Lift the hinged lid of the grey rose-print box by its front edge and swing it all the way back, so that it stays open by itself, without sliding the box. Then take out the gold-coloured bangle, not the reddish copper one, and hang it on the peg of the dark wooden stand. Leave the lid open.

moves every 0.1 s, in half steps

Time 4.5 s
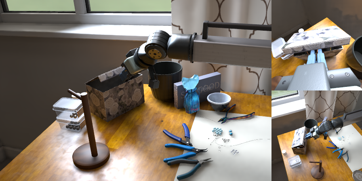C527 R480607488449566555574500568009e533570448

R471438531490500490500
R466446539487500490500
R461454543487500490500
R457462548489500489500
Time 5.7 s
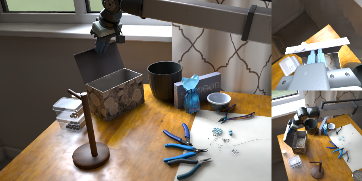C527 R459591511464585539574500568009e503546479

hold
R499500501
hold
hold
R507500490
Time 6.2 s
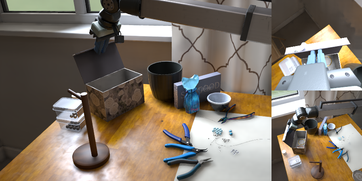C527 R459591512464585539574500568009e502546479

R519502479499500499500
R529512469493500493500
R531526466483500486500
R527538468476500479500
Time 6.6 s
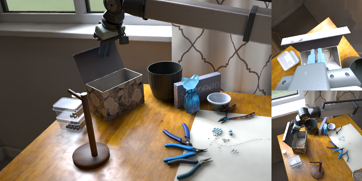C527 R464595506470590533574500568009e505547477

R524542473473500476500
R523544475472500474500
R524544476471500473500
R521542476472500474500
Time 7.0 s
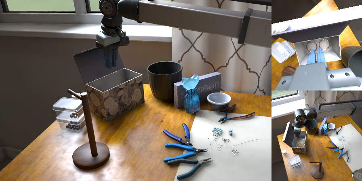C527 R469604501487598514574500568009e500550481

R520538478473500476500
R516532482479500481500
R513522487485500487500
R509512492492500491500
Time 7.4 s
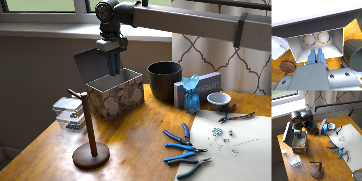C527 R472610497499600501574500568009e496555486

R503504497496500496500
hold
hold
R500502500
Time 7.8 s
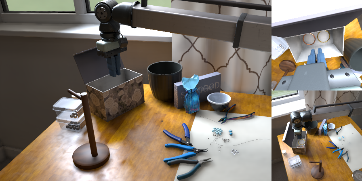C527 R472610497500600500574500568009e495555487

R504516504
R510534510
R515558516
R520574520
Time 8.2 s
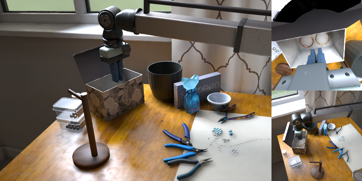C527 R474616499500600500574500568009e497561488

R522584523
R520582523
R513574516
R507564513
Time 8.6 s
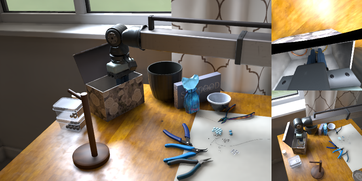C527 R478634503500600500574500568009e500576492

R504552507
R501536504
R499526501
R499522501
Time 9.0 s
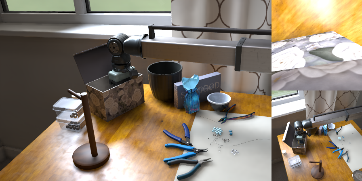C527 R478641504500600500574500568009e501584493

R500512500
hold
hold
R500500500
R500500500500500500526
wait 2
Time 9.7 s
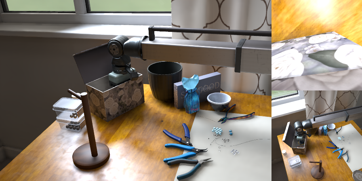C527 R478643504500600500574500568009e501585493

hold
hold
hold
hold
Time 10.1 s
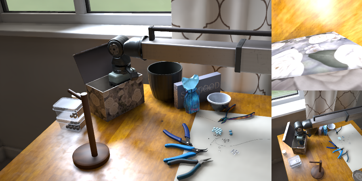C527 R478643504500600500574500568033e501585493

hold
R500498500500500500505
R500486500
R500470500
R499450496
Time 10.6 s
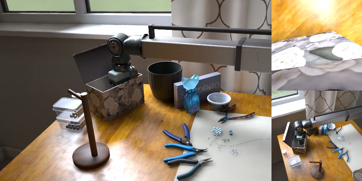C527 R478640504500600500574500568034e501582493

R499432493
R499412490
R500398492
R499398493
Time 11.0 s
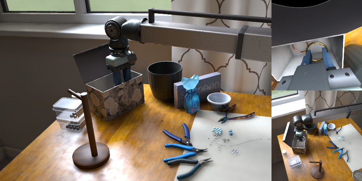C527 R478623503500600500574500568034e501567491

R499404496
R499426496
R500448497
R499474499
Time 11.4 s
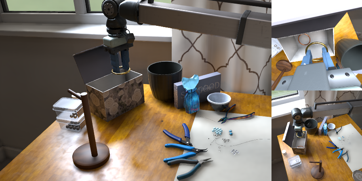C527 R478607502500600500574500568034e500553491

hold
hold
hold
R499494493504500504500
R497486486510500510500
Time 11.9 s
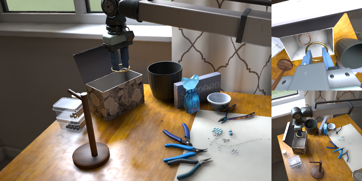C527 R478606502499600501574500568034e501551490

R492478474517500514500
R488472467521500519500
R482466459525500523500
R478464455528498526500
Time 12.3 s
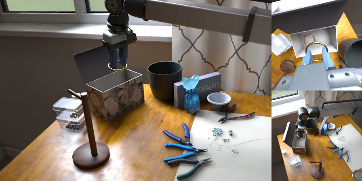C527 R476600495487598515574500568034e506548477

R472466449529498527500
R469468449529498527500
R465470445529500527500
R462472444528500526500
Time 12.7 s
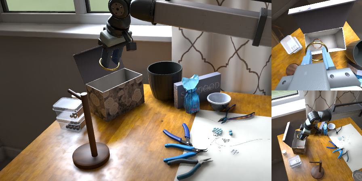C527 R469594485469589534573500569034e511547457

R460472442528500526500
R457472439528498526500
R453472432529498527500
R451474433527498527500
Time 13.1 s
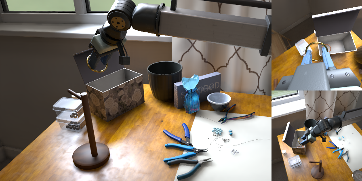C527 R461588472453573550572500569034e511549437

R450474429525498526500
R451474433524498524500
R457478439521500519500
R461482446517500514500
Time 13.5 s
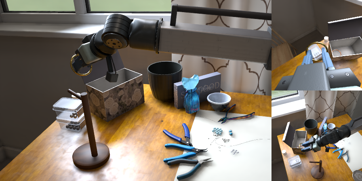C527 R451583458442556560572500570031e509554420

R467486452513500513500
R469486454511498511500
R472486454508498509500
R474484456507500507500
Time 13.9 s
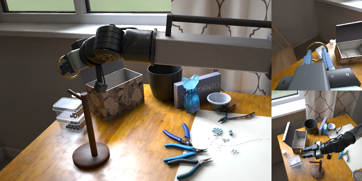C527 R445580450438547563571500570031e505556409

R478484460506500506500
R485484464
R493490482501500501500
hold
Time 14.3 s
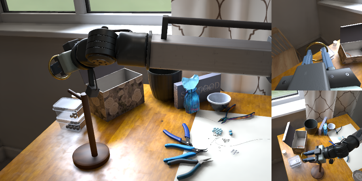C527 R441577442437543565571500570031e502555402

hold
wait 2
R499500499
hold
R500500500
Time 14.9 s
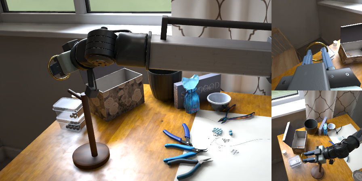C527 R441577442437543565572500570031e502555402

hold
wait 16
R500514500
R500530500
R500542500
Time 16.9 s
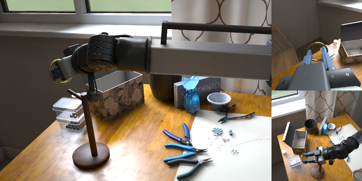C527 R441581442437543565571500570031e502558402

R501540499
R506542494
R510538487
R519526479
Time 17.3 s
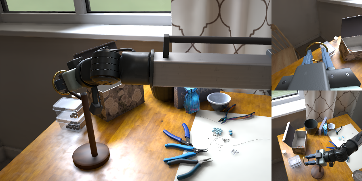C527 R443589440437543565571500570031e503566401

R526518472
R530514471
R529516472
R527518473
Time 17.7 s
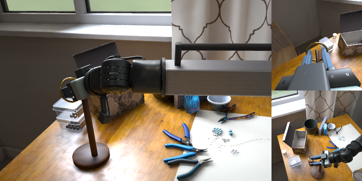C527 R448592434437542565571500570031e509569396

R527522473
R523524478
R519524482
R510522487
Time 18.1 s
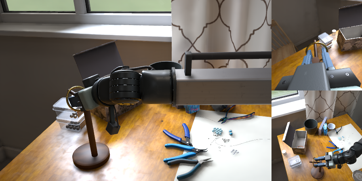C527 R453597430437542565571500570031e514573392

R504518493
hold
hold
R501500501
hold
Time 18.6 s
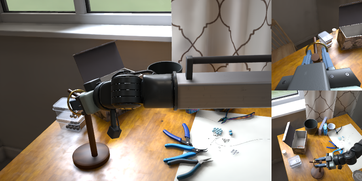C527 R453599429437543565571500570031e514575391

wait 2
R500500500500500500493
hold
R500500500500500500493
hold
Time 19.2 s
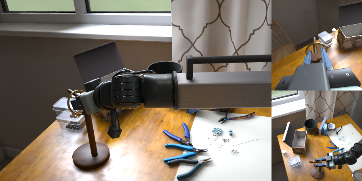C527 R453599430437543565571500570024e514575391

hold
hold
R503494497
R507480493
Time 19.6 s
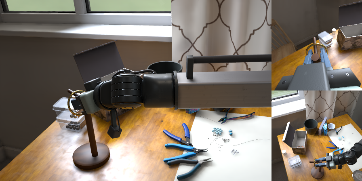C527 R453598429437543565571500570024e515575391

R511462489
R514450486
R517438480499496499513
R521430476496492496500
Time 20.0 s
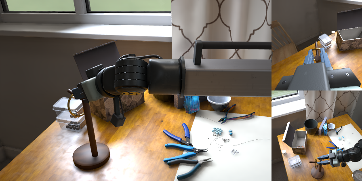C527 R457587426436544563570500571024e518566389

R521428473493488490539
R519436473487482484500
R516448476483476480540
R516454479483476480540
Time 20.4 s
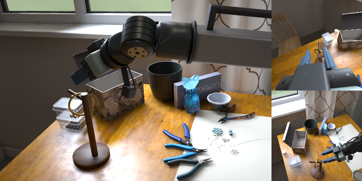C527 R461575421434556550560499580045e523549390

R513464482486478483540
R510470485490484487540
R504482490494490491536
R500492494497496497500
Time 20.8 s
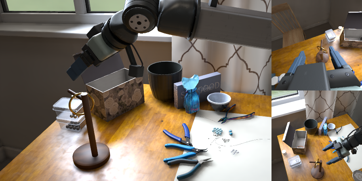C527 R462569418435564540552500586081e524538393

R500500500
hold
hold
hold
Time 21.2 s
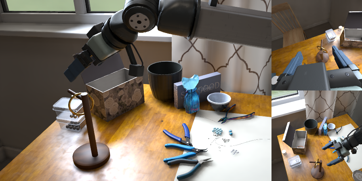C527 R462569418434564540552500586094e524538394

hold
hold
hold
hold
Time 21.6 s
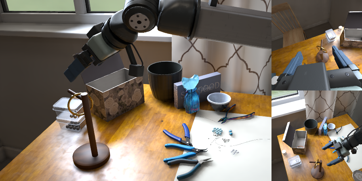C527 R462569418434564540552500586094e524538394

hold
hold
hold
hold
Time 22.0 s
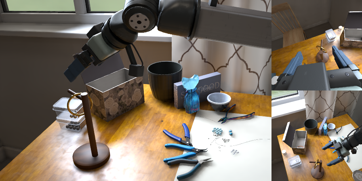C527 R462569418434564540552500586094e524538394

hold
hold
hold
hold
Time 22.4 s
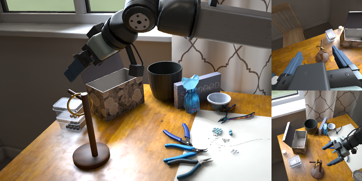C527 R462569418434564540552500586094e524538394

hold
hold
hold
hold
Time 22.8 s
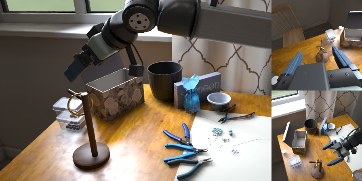C527 R462569418434564540552500586094e524538394

hold
hold
hold
hold
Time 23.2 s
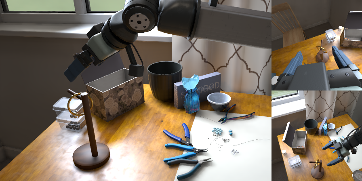C527 R462569418434564540552500586094e524538394

hold
hold
hold
hold
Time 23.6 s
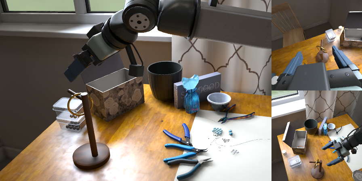C527 R462569418434564540552500586094e524538394

done
